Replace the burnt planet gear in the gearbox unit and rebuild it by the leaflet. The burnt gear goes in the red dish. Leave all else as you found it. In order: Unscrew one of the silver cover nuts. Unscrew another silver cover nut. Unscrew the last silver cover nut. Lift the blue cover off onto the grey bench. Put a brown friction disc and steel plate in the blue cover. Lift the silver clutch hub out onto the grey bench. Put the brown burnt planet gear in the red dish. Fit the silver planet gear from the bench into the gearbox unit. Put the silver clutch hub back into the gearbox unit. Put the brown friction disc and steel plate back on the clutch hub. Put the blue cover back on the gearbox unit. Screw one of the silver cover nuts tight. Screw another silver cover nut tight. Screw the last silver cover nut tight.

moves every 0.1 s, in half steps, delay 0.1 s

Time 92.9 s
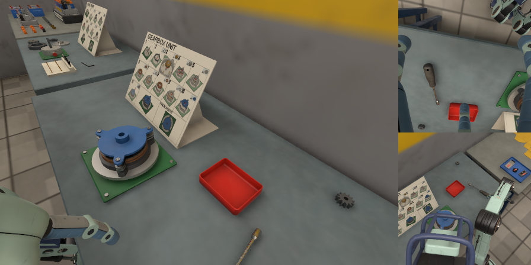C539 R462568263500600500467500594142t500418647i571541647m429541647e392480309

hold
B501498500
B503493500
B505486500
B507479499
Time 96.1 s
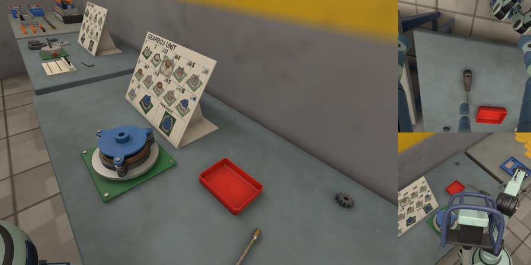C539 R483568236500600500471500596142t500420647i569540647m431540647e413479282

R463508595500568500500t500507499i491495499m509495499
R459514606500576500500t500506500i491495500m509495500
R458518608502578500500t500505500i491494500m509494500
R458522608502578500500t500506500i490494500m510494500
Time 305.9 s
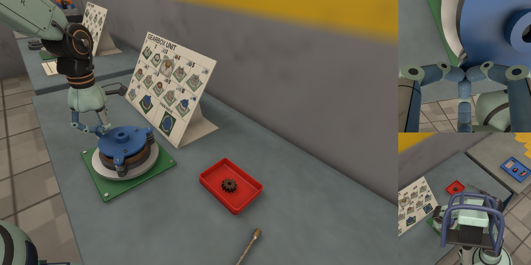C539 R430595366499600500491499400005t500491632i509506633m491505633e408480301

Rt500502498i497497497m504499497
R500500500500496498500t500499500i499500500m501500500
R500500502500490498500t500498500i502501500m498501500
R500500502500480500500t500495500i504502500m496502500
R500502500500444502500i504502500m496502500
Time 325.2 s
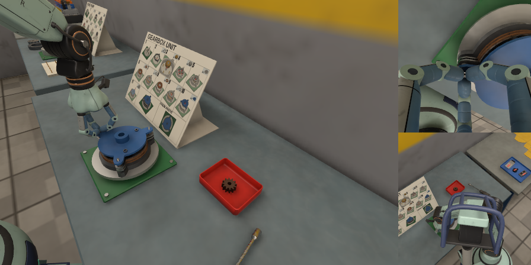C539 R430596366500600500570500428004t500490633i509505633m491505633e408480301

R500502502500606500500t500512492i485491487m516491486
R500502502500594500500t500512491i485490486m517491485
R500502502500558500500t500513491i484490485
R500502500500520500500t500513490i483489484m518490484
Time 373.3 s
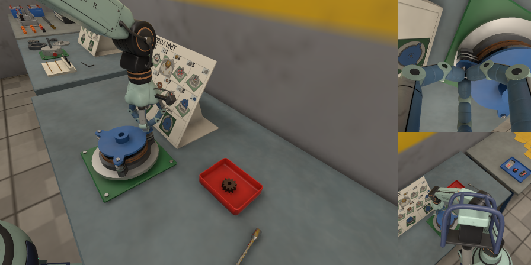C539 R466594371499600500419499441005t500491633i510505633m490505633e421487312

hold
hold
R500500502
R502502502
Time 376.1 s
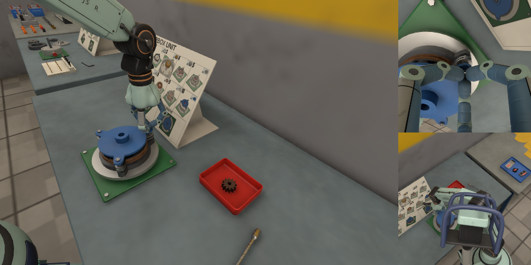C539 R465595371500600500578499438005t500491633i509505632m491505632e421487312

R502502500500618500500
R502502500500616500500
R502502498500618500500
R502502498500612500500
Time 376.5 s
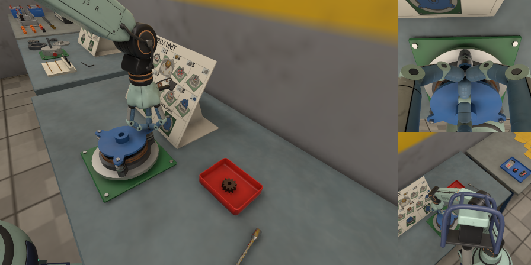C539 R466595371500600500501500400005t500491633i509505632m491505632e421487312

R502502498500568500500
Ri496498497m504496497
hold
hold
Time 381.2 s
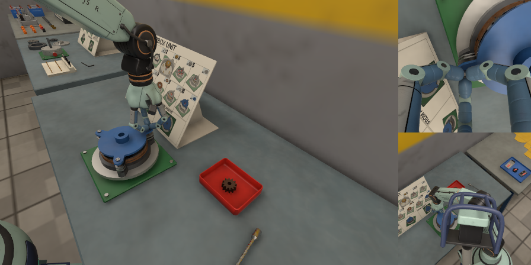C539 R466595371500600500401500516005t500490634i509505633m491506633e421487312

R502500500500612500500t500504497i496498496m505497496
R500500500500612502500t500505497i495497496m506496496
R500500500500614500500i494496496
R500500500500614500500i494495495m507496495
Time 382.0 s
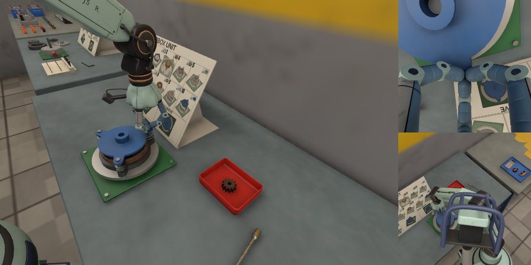C539 R466595371500600500528500596005t500490632i509506633m491506633e421487312

R502502500500614500500
R502502500500614500500
R502502500500614500500
R502502500500614500500
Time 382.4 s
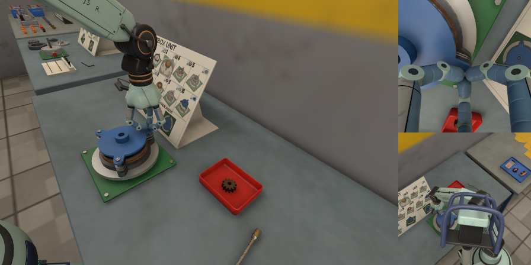C539 R466595371500600500591500543005t500490632i509505633m491505633e421487312

R502502500500612500500
R502502500500612500500
R502502500500614498500
R502502498500612498500
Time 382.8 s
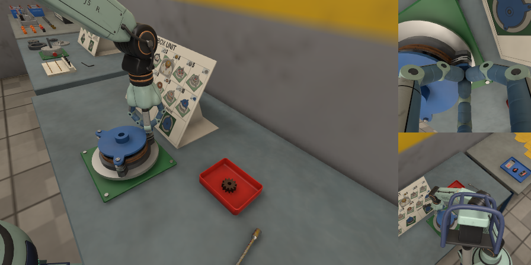C539 R466595371500600500591500459005t500490632i509505632m491505633e421487312

R502502498500614500500
R502502498500614500500
R502502498500614500500
R501502496500614500500
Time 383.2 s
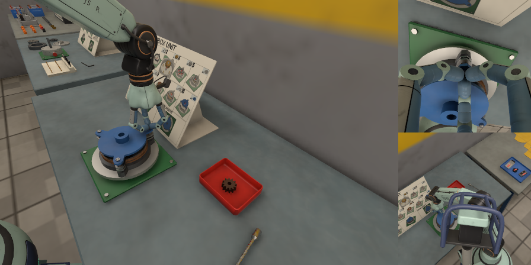C539 R466595371500600500531500405005t500490632i509505632m491505633e421487312

R501502496500606500500
R502502498500568500500
hold
R502502498498504500500
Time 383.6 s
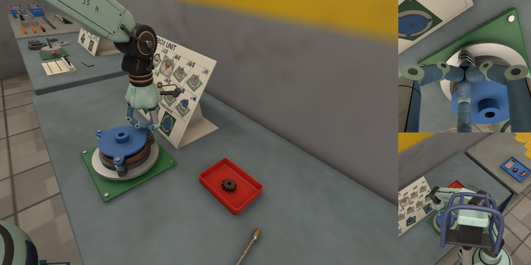C539 R466595371500600500461500408005t500490633i509505632m491505633e421487312

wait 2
R500500500500500500500
hold
Ri493494494m509497494
hold
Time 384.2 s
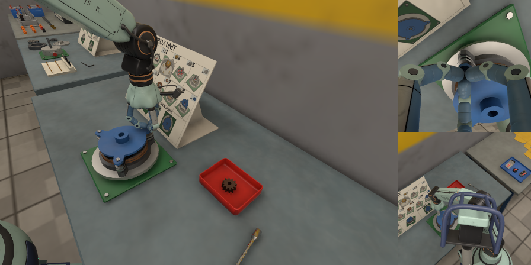C539 R466595371500600500459500409005t500490633i509505632m491505633e421487312

Rt500504498i494495495m507498495
R500500498500498500500t500502499i497498498m503499498
R500500498500496500500t500499500i501500500m499500500
R500500498500490500500t500497500i503502500m497501500
R500500498500484500500t500495500i504503500m496502500
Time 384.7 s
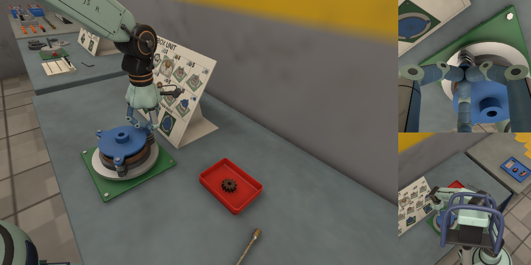C539 R466595371500600500461500408005t500490633i509505632m491505632e421487312

R500500500500452500500t500496500
R500500500500412500500
R500500500500392500500i501500500
R500500500500386500500
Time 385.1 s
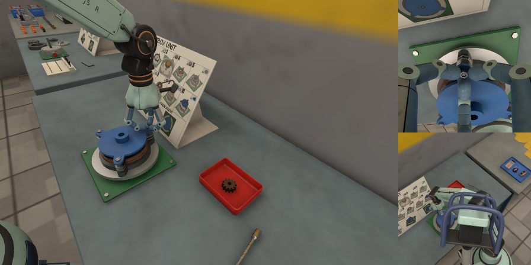C539 R466595371500600499507499400014t500485633i512508633m487507633e421487312

R500500500500386500500
R500500500500386500500
R500500500500386500500
R500500500500384500500
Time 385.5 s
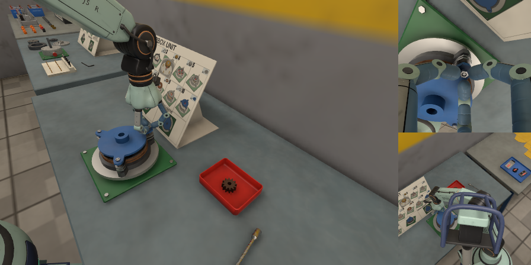C539 R466595371500600499580499440014t500485633i513507633m487507633e421487312

R500500500500388500500
R500500500500386502500
R500500502500388502500
R500500502500384500500
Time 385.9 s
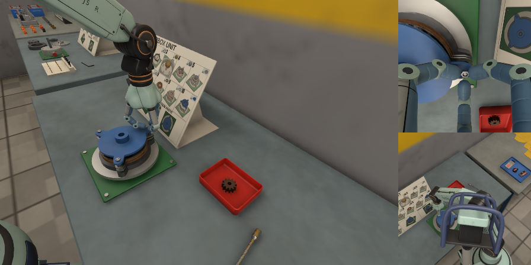C539 R466595371500600500597500522014t500485633i513507633m487507633e421487312

R500500500500386498500
R500500500500386500500
R500500500500388500500
R500500500500388500500
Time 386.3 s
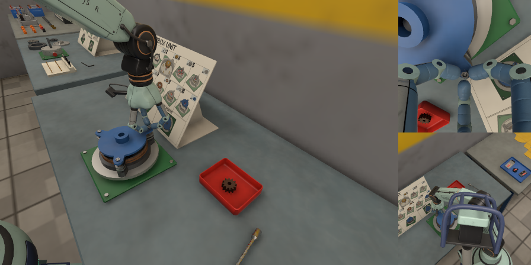C539 R466595371500600500547499588014t500485633i513507633m487507633e421487312

R500500500500384500500
R500502500500386500500
R500502500500384500500
R500500498500388500500
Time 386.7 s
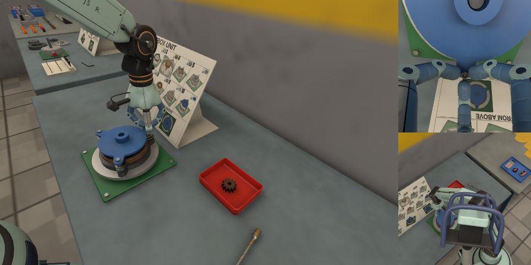C539 R466596371500600501463499593014t500485633i513507633m487507633e421487312

R500500498500386498500
R500500500500384498500
R500500500500386500500
R500500500500390500500
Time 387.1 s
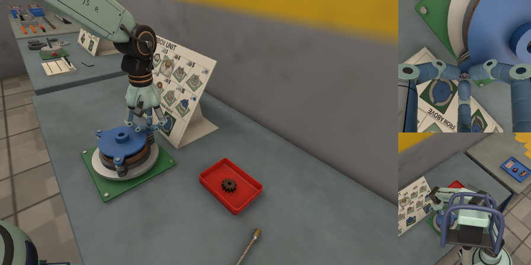C539 R466595371500600500410500543014t500485633i513507633m487507633e421487312

R500498500500426500500
R500498500500470500500
R500500500
hold
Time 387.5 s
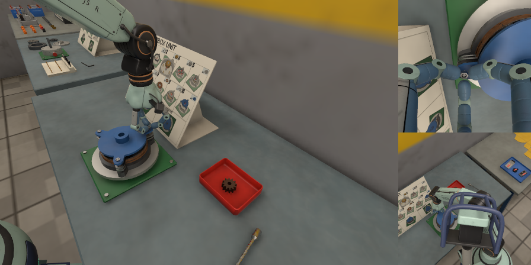C539 R466595371499600500401500489014t500485633i513507633m487507633e421487312

Rt500504500i497498500m503499500
R500502502t500505500i496497500m505498500
R500502502500504500500t500505500
R500502500500514500500t500505500i496498500m505497500
R500500500500526500500t500500499i499500500m501500500
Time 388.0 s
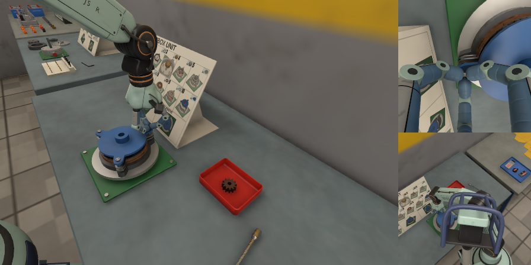C539 R466596371500600500400500492006t500490633i510505633m490506633e421487312

R500502500500556500500t500502498i497499497m503498497
R500504500500592500500t500503497i495498496m505497495
R500502500500608500500t500503498
R500502500500614500500
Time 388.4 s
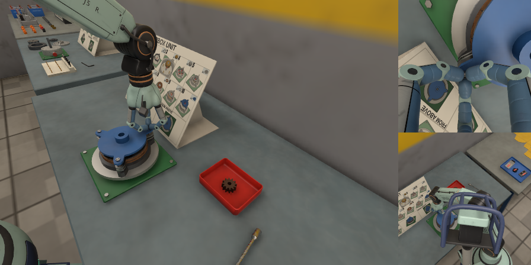C539 R466596371500600501409500541005t500490632i509505632m491506633e421487312

R500502502500614500500i495497496m505496496
R500502502500614502500t500503498i494497496m506496496
R500502502500614502500t500504498i494496496
R500502502500614500500t500505497i493496495m507496495
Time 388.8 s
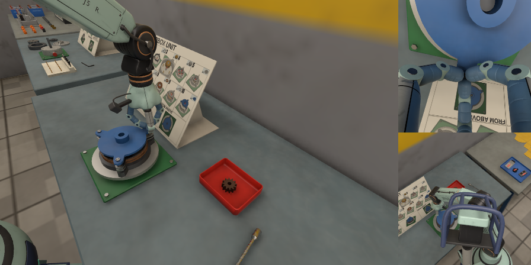C539 R466596371500600501471499596005t500490632i509505632m491505632e421487312

R500502500500614500500
R500502500500612500500
R500502500500612500500
R500502500500614500500
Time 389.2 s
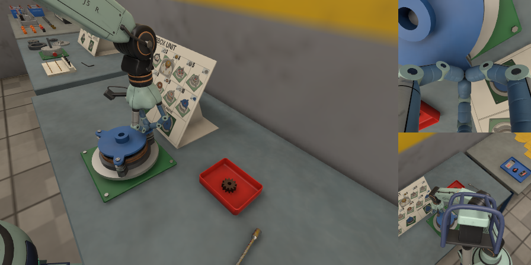C539 R466596371501600500554499584005t500490632i509505632m491505632e421487312

R500502500500610500500
R500502500500612500500
R500502500500614500500
R500502500500612500500
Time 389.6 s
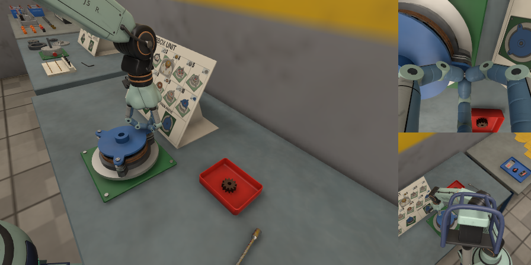C539 R466596371501600500599499516005t500490632i509505632m491505632e421487312

R500502500500614500500
R500502500500612500500
R500500500502612500500
R500500500502614500500
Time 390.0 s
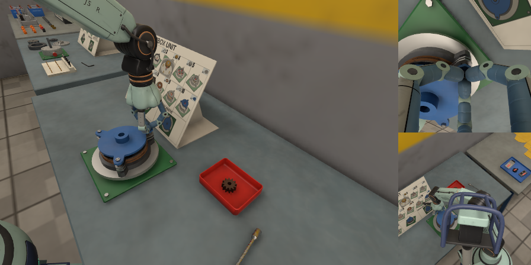C539 R466596371500600499577499436005t500490632i509505632m491505632e421487313

R500500500500614500500
R500500500500616500500
R500500500500614500500
R500500500500610500500
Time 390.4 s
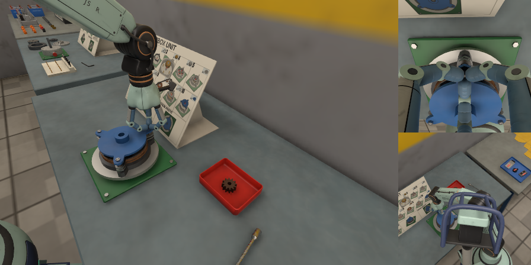C539 R466596371500600500502500400005t500490632i509505632m491505632e421487312

R498500500500574500500
R498500500500532500500
hold
hold
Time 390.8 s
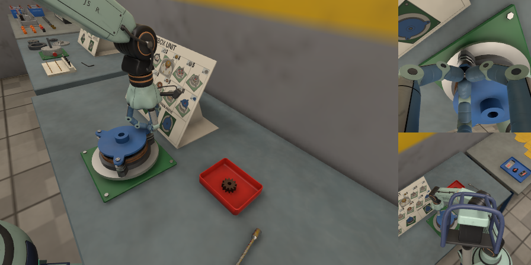C539 R466596371500600500459500409005t500490632i509505632m491505632e421487312

R500500500500498500500t500503498i496497497m504498497
R500502500500496500500t500501500i499499500m501500500
R500502500500490500500t500498500i502501500m498501500
R500502500500478500500t500496500i504502500m496502500
R500502500500442500500t500496500
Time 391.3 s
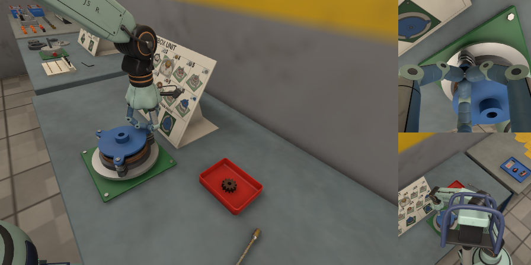C539 R466596371500600500462500407005t500490632i509505632m491505632e421487312

R500500500500406500500t500497500
R500500500500390500500m499501500
R500500500500388500500
R500500500500386500500
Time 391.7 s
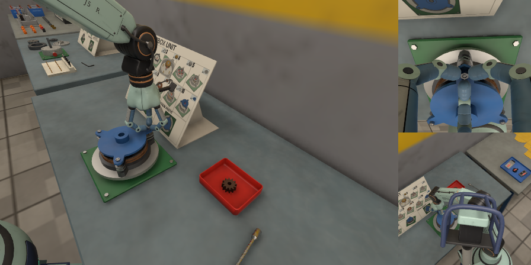C539 R466596371500600500521500402013t500486632i513507632m487507632e421487312

R500500498500384500500
R500500498500384500500
R500500500500388500500
R500500502500386500500
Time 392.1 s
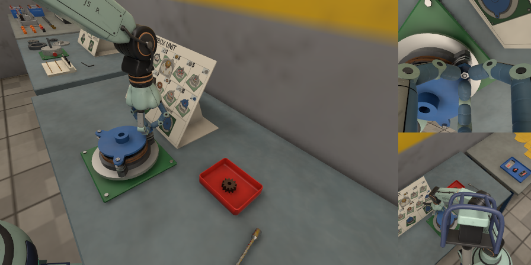C539 R466596371500600500588500453013t500486632i513507632m487508632e421487312

R502500502500386500500
R502498500500384500500
R500498500500386500500
R500500500500386500500
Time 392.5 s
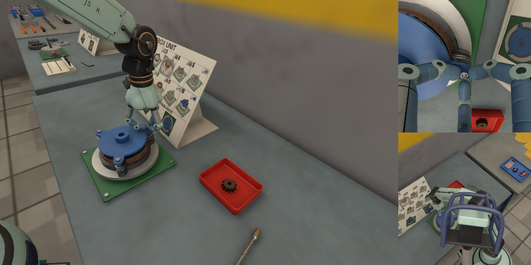C539 R466596371501600500593499536013t500486632i513507632m487508632e421487312

R500500500500388500500
R500500500500388500500
R500500498500384500500
R500500500500386500500
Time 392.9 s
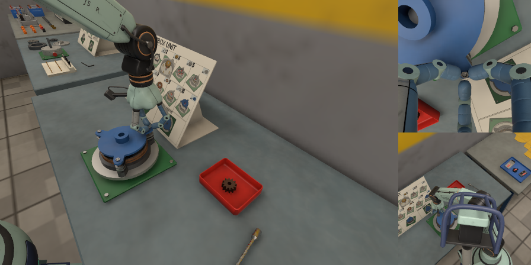C539 R466596371500600501533499594013t500486632i513507632m487508632e421487312

R498500500500384500500
R498502500500386500500
R498502500500388498500
R500500500500386498500
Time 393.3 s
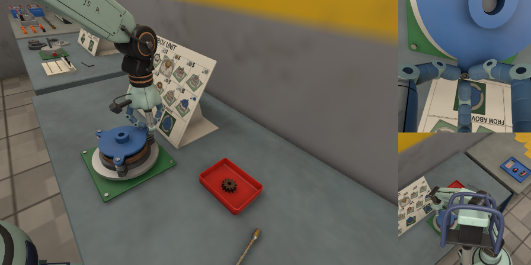C539 R466596371500600501450499587013t500486632i513507632m487508632e421487312

R500498500500386500500
R500500500500386500500
R500502500500392500500
R500500500500434500500
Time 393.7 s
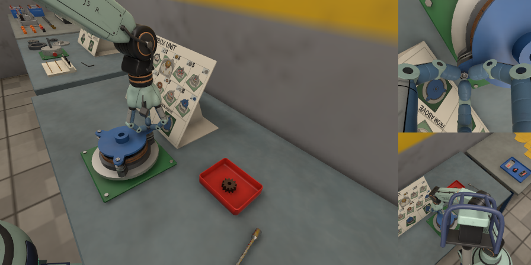C539 R466596371500600501402499519013t500486632i513507632m487508632e421487312

hold
hold
R500500500500500500500
hold
R500500500500506500500
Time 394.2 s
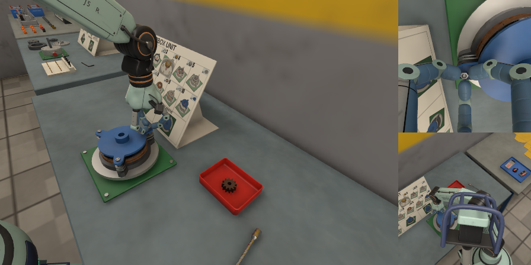C539 R466596371499600500401499489013t500486632i513507632m487508632e421487312

R500500500500542500500
R500500500500574500500
R500500502500554500500
R500500502500522500500
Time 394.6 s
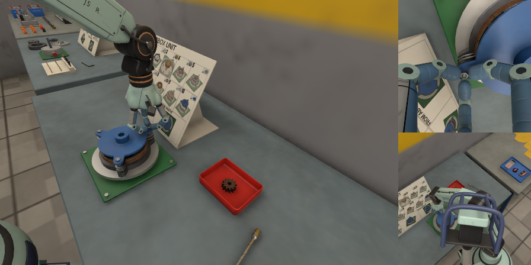C539 R466596371499600501400499510013t500486632i513507632m487508632e421487312

hold
hold
Rt500505500i496498500m504498500
R502500498500504500500
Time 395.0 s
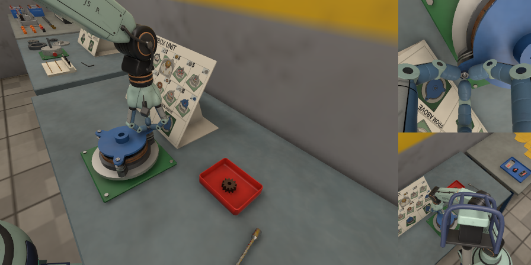C539 R466596371500600501404499527013t500486632i513507632m487508632e421487312

R502498498500514500500m504498500
R500498500500530500500i496498500m504497500
R500500500500566500500i499499499m502499499
R500502500500596500500t500503498i496498497m504497497
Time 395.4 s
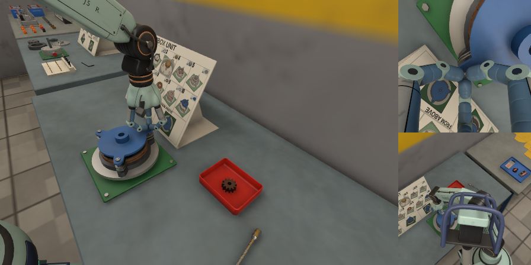C539 R466596371500600501410499545006t500490633i510505633m491506633e421487312

R500502500498610500500t500504497i494497495m505496495
R500502500498612500500i493497495m505495495
R500502500500614500500t500504497m505495495
R500500500502616500500
